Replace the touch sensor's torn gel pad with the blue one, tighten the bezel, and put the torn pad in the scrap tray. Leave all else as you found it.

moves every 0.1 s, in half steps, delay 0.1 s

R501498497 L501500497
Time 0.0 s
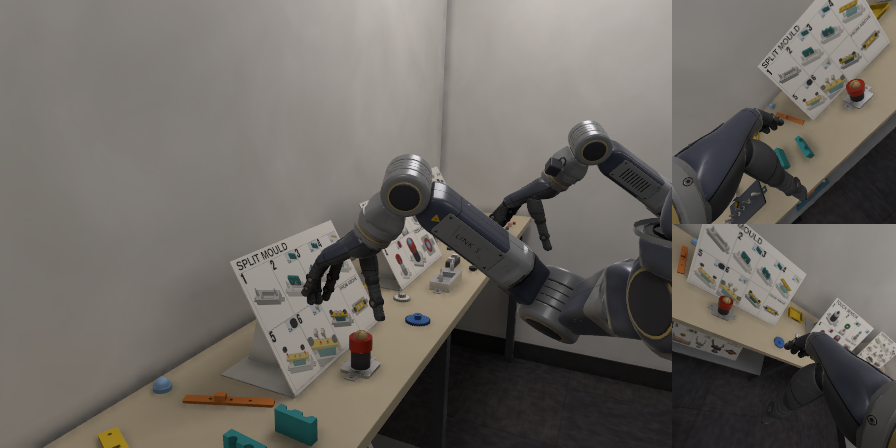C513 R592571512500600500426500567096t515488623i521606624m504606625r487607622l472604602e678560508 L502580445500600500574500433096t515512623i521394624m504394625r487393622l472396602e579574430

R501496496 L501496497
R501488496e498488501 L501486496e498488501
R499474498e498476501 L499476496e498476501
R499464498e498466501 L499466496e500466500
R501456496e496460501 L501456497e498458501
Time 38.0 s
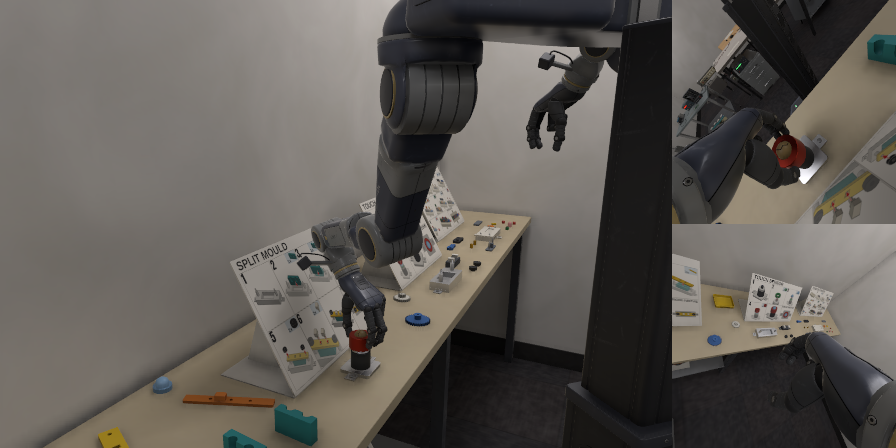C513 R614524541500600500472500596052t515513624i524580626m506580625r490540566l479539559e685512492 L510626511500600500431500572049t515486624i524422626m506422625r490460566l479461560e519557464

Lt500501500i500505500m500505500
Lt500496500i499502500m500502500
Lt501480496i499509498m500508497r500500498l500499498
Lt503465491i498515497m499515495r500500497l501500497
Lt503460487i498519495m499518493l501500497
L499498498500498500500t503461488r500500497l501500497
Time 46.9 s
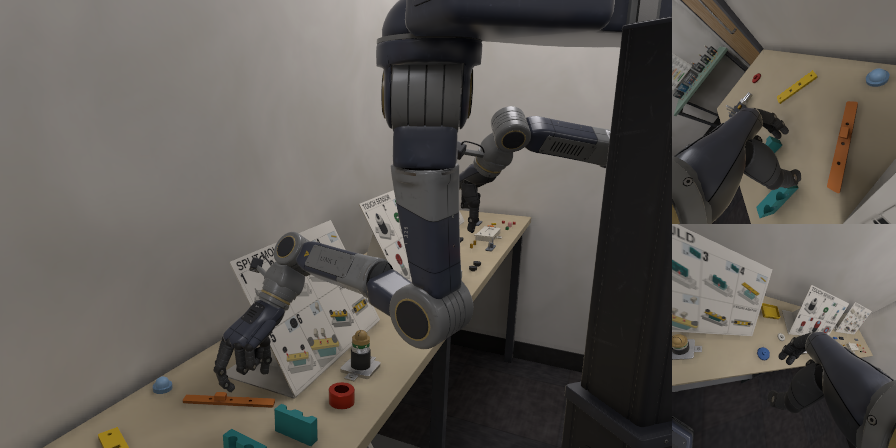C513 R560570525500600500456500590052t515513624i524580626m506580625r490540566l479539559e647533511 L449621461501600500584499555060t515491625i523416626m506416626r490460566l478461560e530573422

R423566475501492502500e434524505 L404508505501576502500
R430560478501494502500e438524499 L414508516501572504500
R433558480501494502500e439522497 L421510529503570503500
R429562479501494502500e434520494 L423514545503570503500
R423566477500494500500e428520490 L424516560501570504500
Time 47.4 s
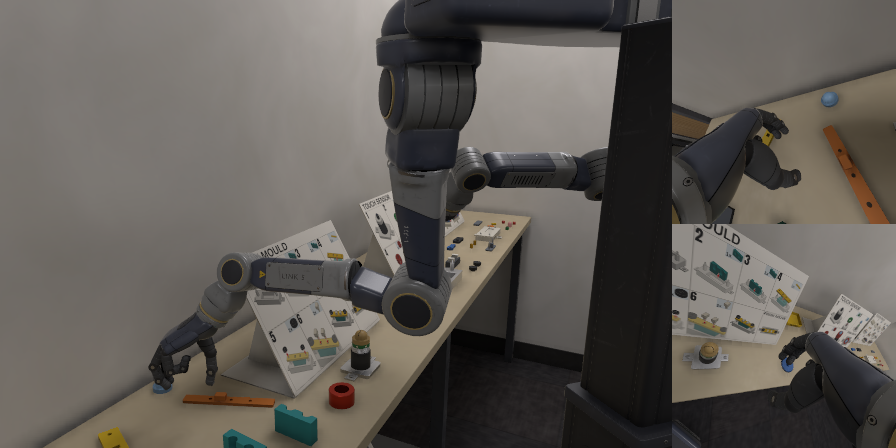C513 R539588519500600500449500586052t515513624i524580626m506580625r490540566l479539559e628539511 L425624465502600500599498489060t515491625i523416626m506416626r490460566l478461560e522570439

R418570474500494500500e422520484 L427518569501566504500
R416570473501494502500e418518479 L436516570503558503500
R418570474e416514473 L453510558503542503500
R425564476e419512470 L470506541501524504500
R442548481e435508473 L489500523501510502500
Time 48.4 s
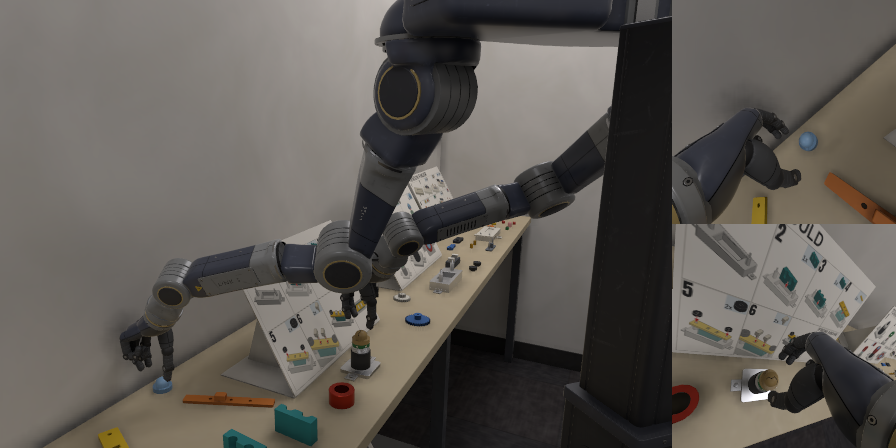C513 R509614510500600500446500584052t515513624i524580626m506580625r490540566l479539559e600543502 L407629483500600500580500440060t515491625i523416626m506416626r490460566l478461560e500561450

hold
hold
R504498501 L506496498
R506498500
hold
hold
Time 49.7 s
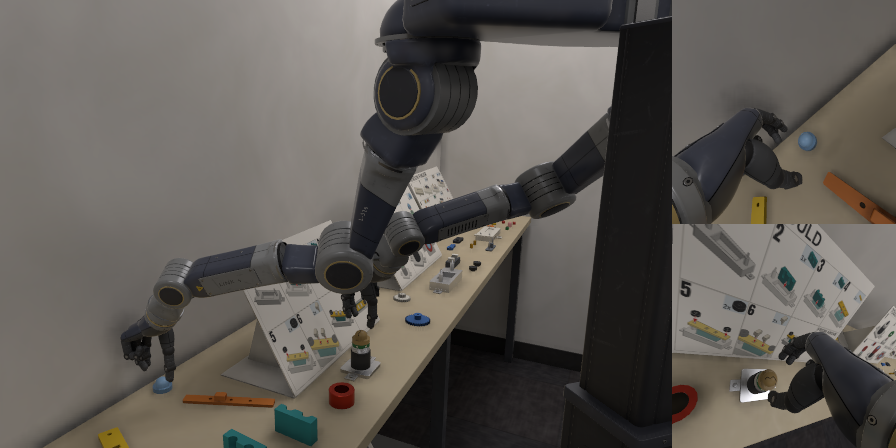C513 R510614510500600500446500584052t515513624i524580626m506580625r490540566l479539559e600543502 L407628483500600500580500440063t515501625i520403626m505441610r490460566l478461560e500561450

Li498495498m501509477
Li498498499m501503491
Lm500501494
Lm500500495
hold
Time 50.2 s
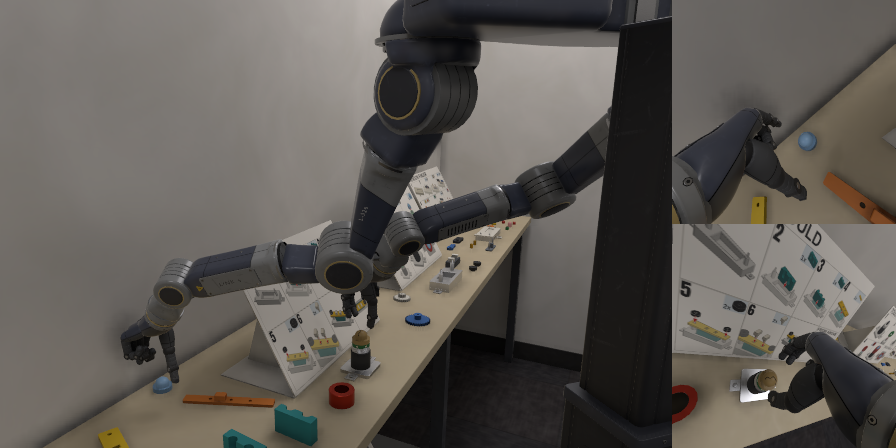C513 R509614510500600500446500584052t515513624i524580626m506580625r490540566l479539559e600543502 L407629483500600500580500440071t515512623i515394624m506457576r490460566l478461560e500561450

hold
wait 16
R504502499 L501502504t500488502i500513502
R504504499 L502506506t500483502i500517502
R502506499 L501508508i500515501
R502506499 L501508508t500490500i500511500
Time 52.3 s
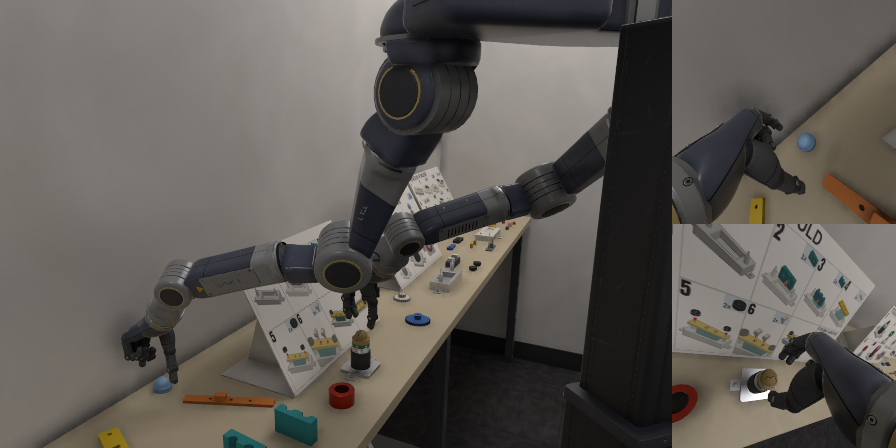C513 R510614510500600500446500584052t515513624i524580626m506580625r490540566l479539559e600544502 L407630484500600500580500440051t515499625i515408626m506456574r490460566l478461560e500561450

R503508497 L501508508t500491499i500511500
R503508497 L500508506t500490500i500504500
R502508499 L500506506t500496500i500505500
R502510499 L503508508t500497500
R504510499 L503508508t500498500
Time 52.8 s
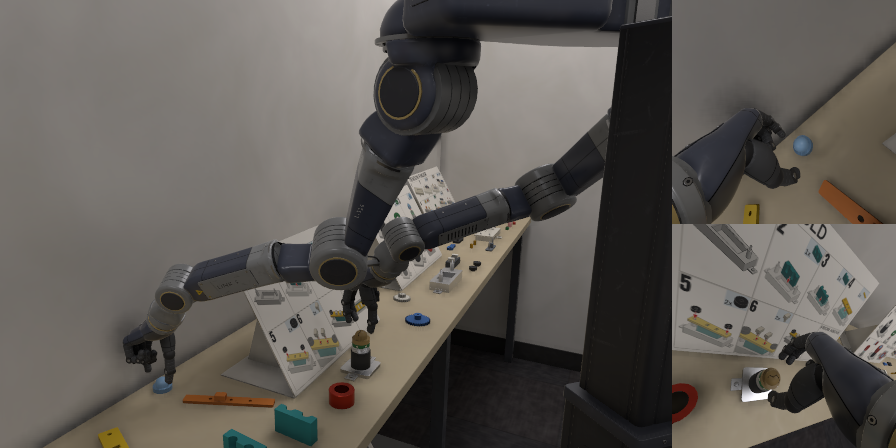C513 R510617510500600500446500584052t515513624i524580626m506580625r490540566l479539559e600545501 L406632486500600500580500440034t515487625i515419626m506456574r490460566l478461560e498560451

R504510499 L501508508t501492499i501508499m500500499r500500499l501499499
R502512499 L501506508t500499500i500501500m500500501r500500501l501500500
R502512499 L501506508m500500501
R504510499 L502508506r500500501
R503510497 L502508506t500501500i500498500
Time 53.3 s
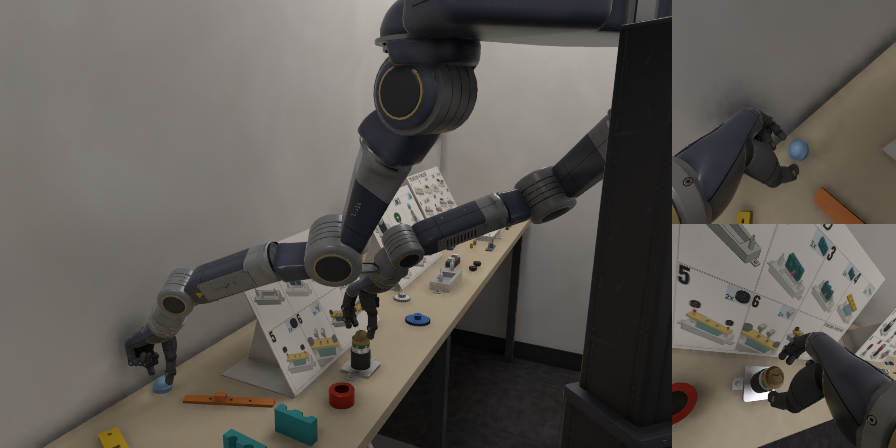C513 R510620510500600500446500584052t515513624i524580626m506580625r490540566l479539559e599546499 L406635489500600500580500440029t515484625i515423626m506456575r490460566l479461560e496558451

R501510497 L503508508m500500499
R502508499 L501508508
R504506499 L501508504
R504506499 L502510499
R502506499 L504510499
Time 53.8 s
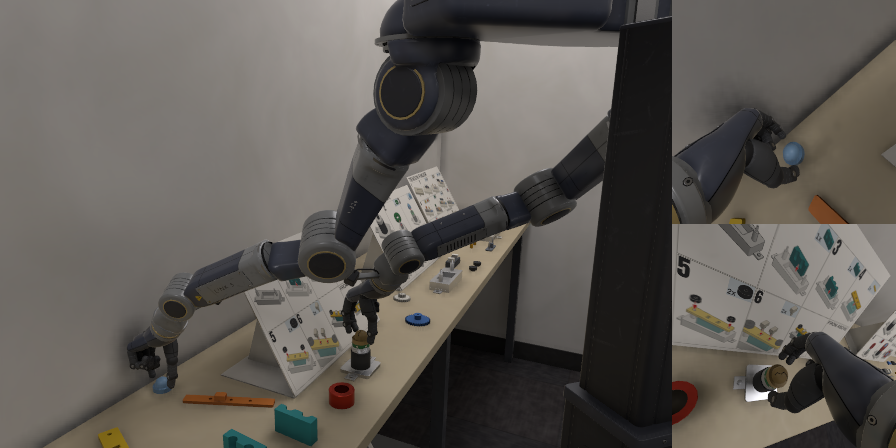C513 R510623510500600500446500584052t515513624i524580626m506580625r490540566l479539559e599547498 L406639491500600500580500440031t515485624i515421625m506456574r490460566l479461560e493557451

R502506499 L504508499
R504504499 L502506499
R504504499 L501506497
L503506497
R501502497
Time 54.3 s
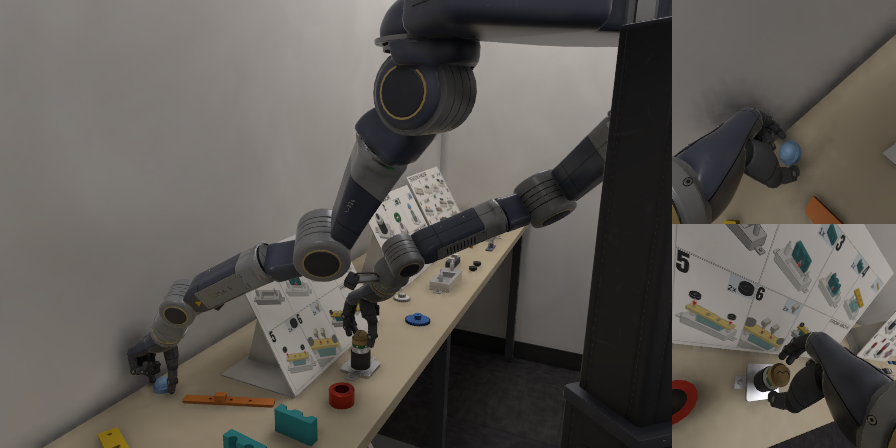C513 R510625510500600500446500584052t515513624i524580626m506580625r490540566l479539559e599547498 L406641491500600500580500440031t515485624i515421625m506456574r490460566l479461560e491556451

L504502499
Li499500500
hold
hold
R502500499 L506496498
L506490498i500499500
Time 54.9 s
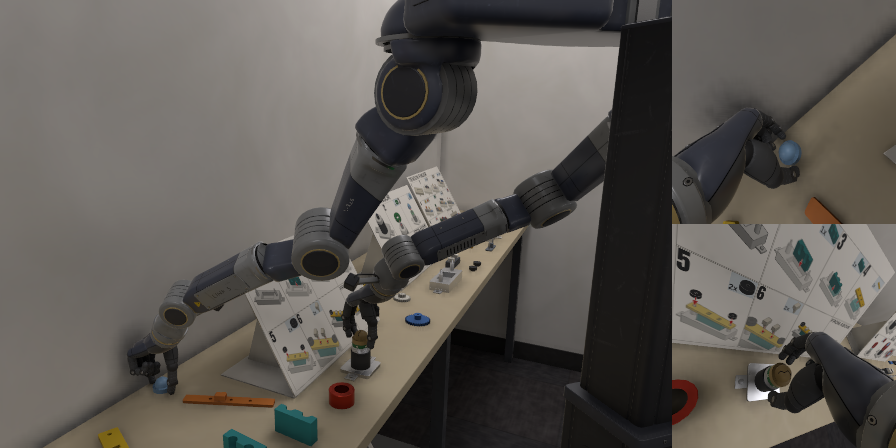C513 R510625510500600500446500584052t515513624i524580626m506580625r490540566l479539559e598547498 L406641491500600500580500440031t515485624i515422625m506456574r490460566l479461560e491556451

L504490499
L503492497
hold
hold
Rt500505500i500495500m500496500 Lt500496500i500504500
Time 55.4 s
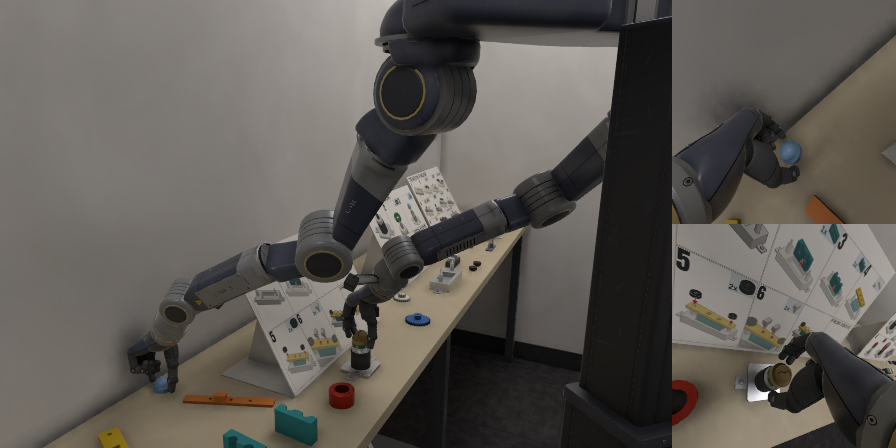C513 R510625510500600500446500584052t515513624i524580626m506580625r490540566l479539559e598547498 L406640491500600500580500440031t515485624i515421625m506456574r490460566l479461560e492557451

Rm500495500 Lt500495500i500505500
Rt500505500i500495500m500495500 Lt500495500i500505500
Rt500504500i500494500m500495500 Lt500495500i500505500
Rt500504500i500494500m500495500 Lt500496500i500505500
Rt500504500i500494500m500495500 Lt500496500i500505500
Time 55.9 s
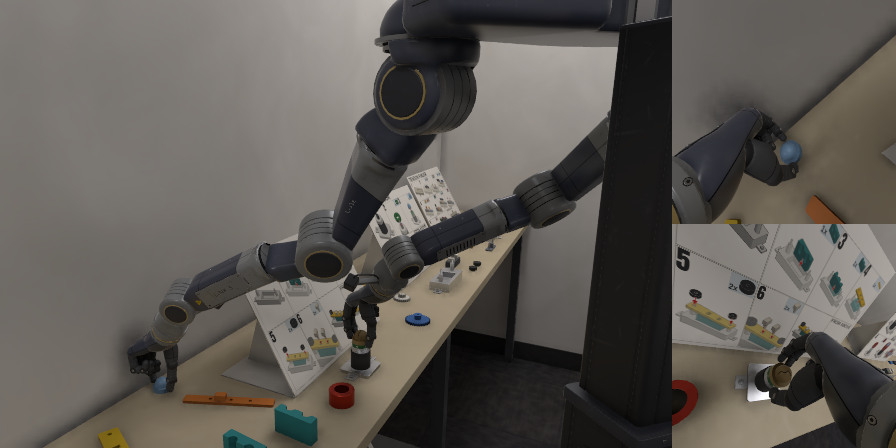C513 R510625510500600500446500584041t515519624i524574626m506574625r490540566l479539559e598547498 L406640491500600500580500440023t515480625i515427625m506457574r490460566l479461560e492557451

Rt500504500i500499500m501500500 Lt500495500i500505500
Rt500504500m500501500 Lt500496499i500504499r500500499
Rt500503499i499495499m500497499 Lt501493498i501507498m500500498r500500498l500499498
R504500499t500509498i499491498m500492498r500501498l500500498 Lm500500497r500500497l500500498
Rt501511498i499490498m500491498r500500497 Lt501493499i501508499m500500497r500500497l500500497
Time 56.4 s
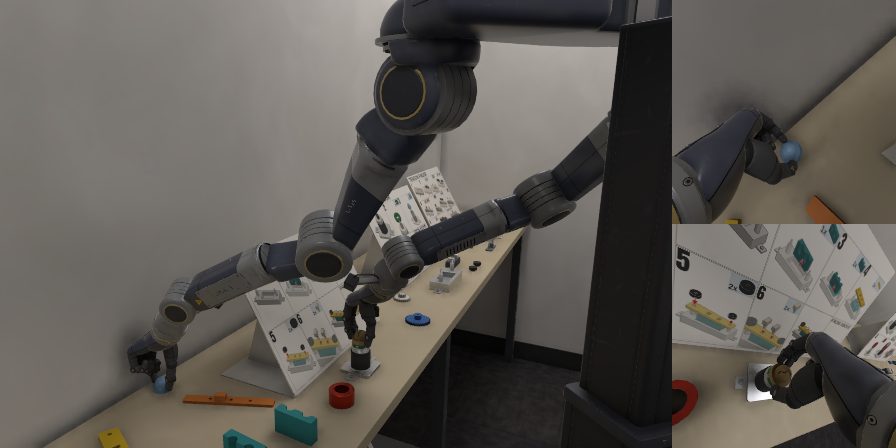C513 R510625510500600500446500584034t515523624i524571626m506573626r490540566l479539559e598547498 L406640491500600500580500440015t515475624i515432625m506456573r490460565l479461559e492557451

R504498499t501511498r500500497l501500497 Lt500493499m500500497r500500497
R503496497t501513497i499491498m500492498r500500497 L504498499t500492499i500507499m500500497l500499498
Rt501515496i498490497m500491497r500500497l501501498 Lt501490498i501508498m500500497r500499498l500499498
R503496497t501516496r500500497l500500498 Lt501489498i501510498r500499498
Rr500500497l500500498 Lt501487497i502511497m500499498r500499498l500499498
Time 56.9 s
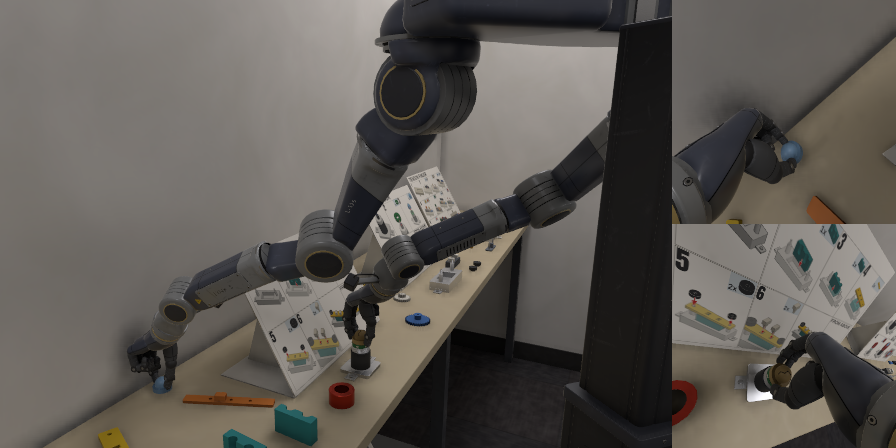C513 R510625510500600500446500584032t515523624i524570625m507571626r490540561l479540555e599547498 L406640491500600500580500440012t515473624i515435625m506456568r490459561l478460555e493557451

Rl500500498 L503498497t501486497i502512497m500499498r500499498l500499498
Rr500501497l500501498 Lt501485496i502514496m500499498r500499498l500499498
R504494499 L504494499t501484495i502516495m500500498r500499498l500499498
R504480499e500490511 L504480499
R503462497m499491497r500501499l500501499e504484518 L504462499t501483496i502517495m500500498r500499498
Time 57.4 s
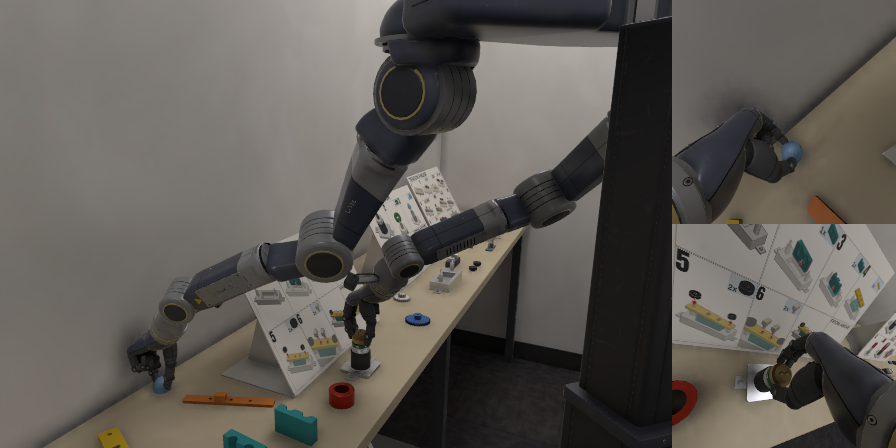C513 R510625510500600500446500584032t515523624i524570625m507571626r490541558l479540552e599547498 L406639491500600500580500440012t515472624i515435625m506455565r490458558l478459553e493557451

R504446499 L503446497
R504444499 L504442499
R502464499i499490498r499501499l500501499 L502462499
R500486500
L501498497
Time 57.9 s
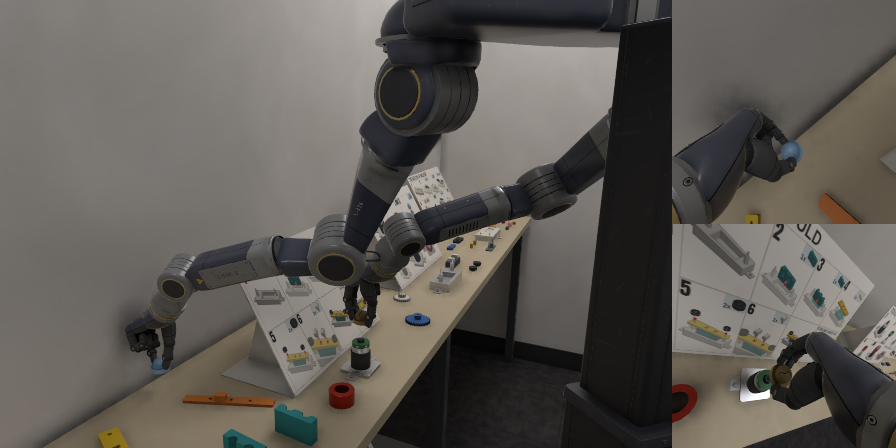C513 R510613510500600500446500584032t515523624i524569625m506571625r490542556l478542551e601544502 L406628491500600500580500440011t515472624i515435625m507455563r490457557l478458552e498559453

hold
R506498500 L504496494
R516488515 L510488475
R529478534500502500500 L518482451
R547480560500506500500e542490523 L534474428
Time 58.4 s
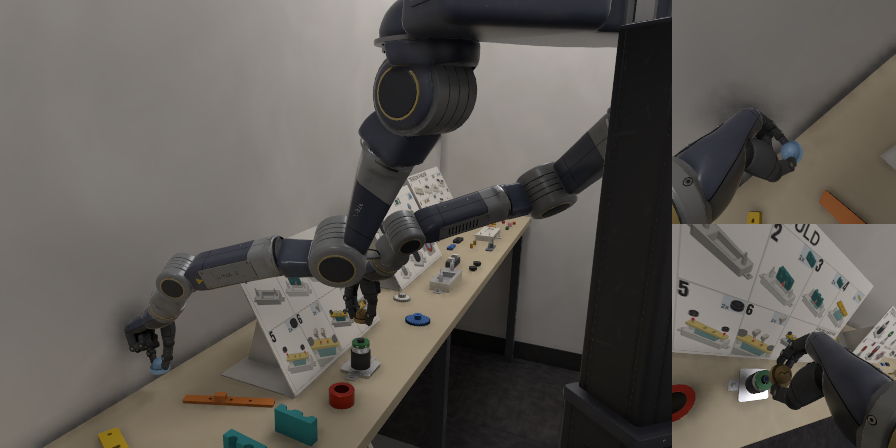C513 R511612513500600500446500584032t515523624i524569625m506571625r490542556l478542551e604543504 L407627487500600500580500440011t515472624i515435625m507455563r490457557l478458552e501561450

R562490577500508500500e555492523 L550470414
R568496588500510500500e558494519 L570468417
R571498589500512500500e555494516 L586472426
R571496591500512500500e552492515 L596474437499492498500
R569498590500512500500e549490512 L602476448499484498500
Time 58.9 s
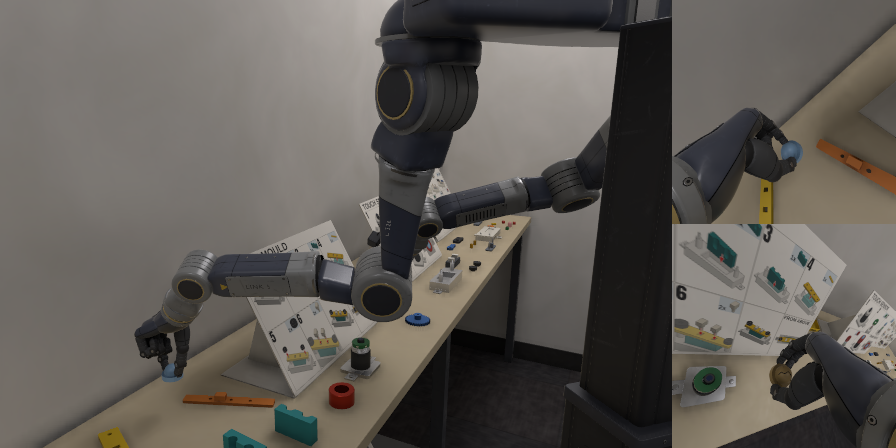C513 R526610533500600500453500588032t515523624i524569625m506571625r490542556l478542551e616542508 L421620469499600500580501440011t515472624i515435625m507455563r490457557l478458552e517570437

R569498592500512500500e541490508 L607476466499478498500
R569496590500512500500e537488508 L610478488502476499500
R569496590500512500500e533486509 L610484515502472499500
R569498590502510499500e529486509 L608490540501470497500
R567498591503508501500e522486507 L600492559501468497500
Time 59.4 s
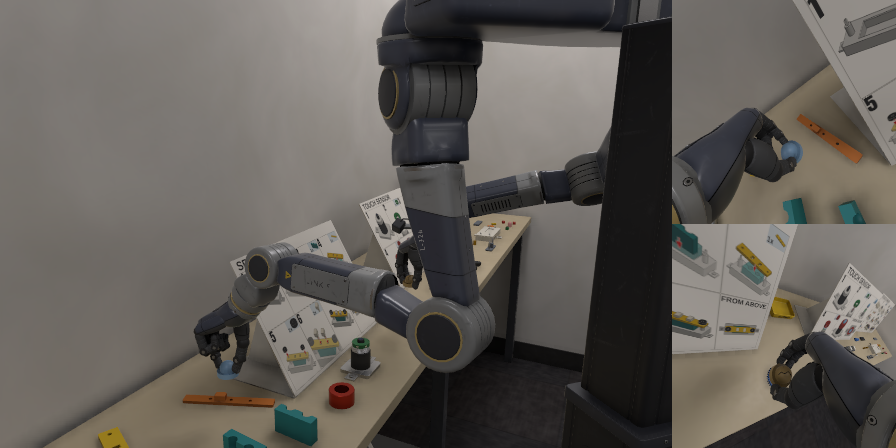C513 R546610560500600500464501593032t515523624i524569625m506571625r490542556l478542551e629538512 L453614464499600500592500460011t515472624i515435625m507455563r490457557l478458552e533570397

R563498586501506502500e517484507 L594494570500468500500
R552498568 L591494575500468500500
R539496548 L590494574499470498500
R522496524 L588494572499472498500t500484495i503518494r500500499l500500499
L589494574500476500500
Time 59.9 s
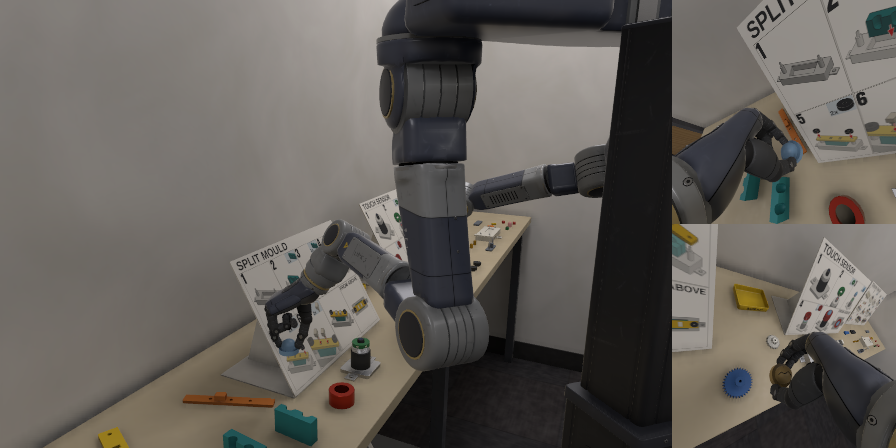C513 R559610579500600500467500594032t515523624i524569625m506571625r490542556l478542551e632535513 L476613481500600500599500486011t515472624i515435625m507455563r490457557l478458552e529571403

L590494574500482500500
L590496572499488498500
L587496570
L581496566
L565498551
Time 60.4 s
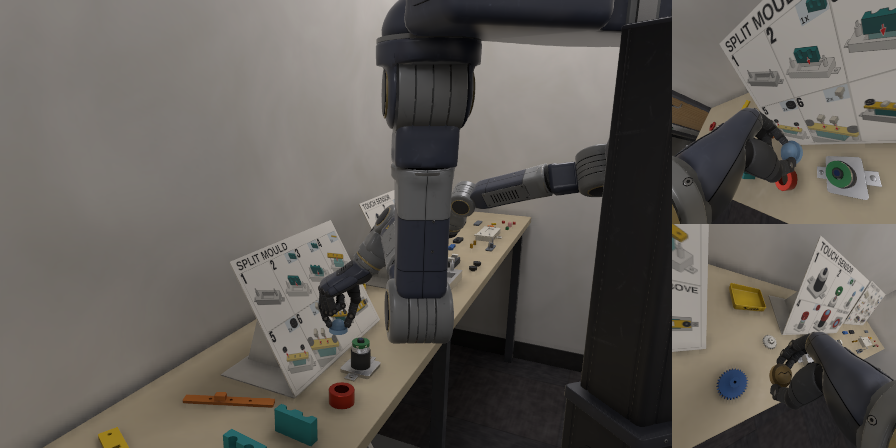C513 R560609580500600500467500594032t515523624i524569625m506571625r490542556l478542551e632535513 L499611502500600500600500501012t515472624i515435625m507455563r490457556l478458551e525572423

L547502536
L524502519502500499500
hold
hold
L499498496
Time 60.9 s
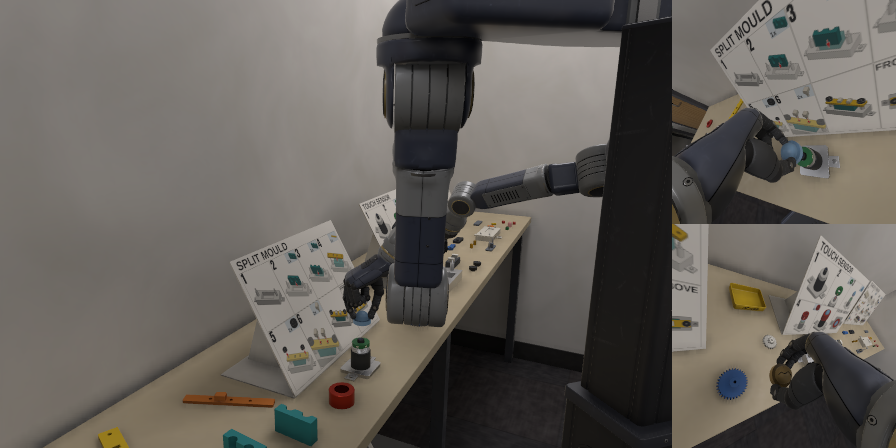C513 R560609580500600500467500594032t515523624i524569625m506571625r490542556l478542551e633535513 L510612511500600500600500501012t515472624i515435625m507455563r490457556l478458551e527571433

hold
hold
L499500498
R499498496 L499502496
hold
hold
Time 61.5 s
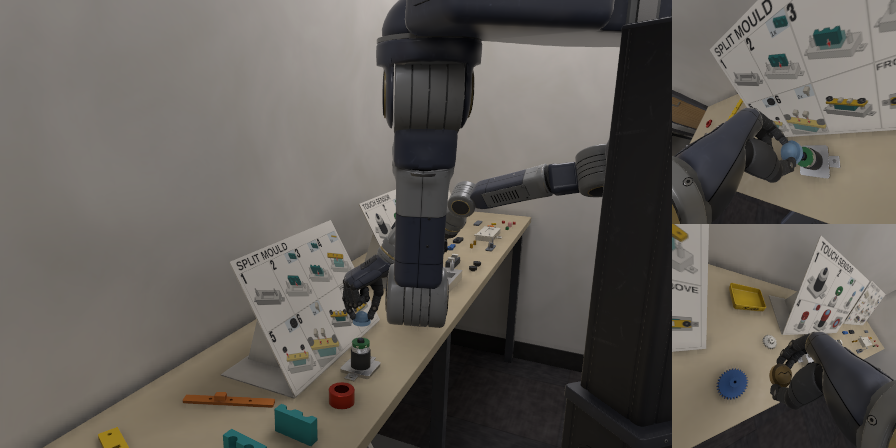C513 R560609580500600500467500594032t515523624i524569625m506571625r490542556l478542551e632535513 L510612510500600500600500501012t515472624i515435625m507455563r490457556l478458551e527571433

L499498498
hold
L499506498
L499522498
L499534498
L499536496
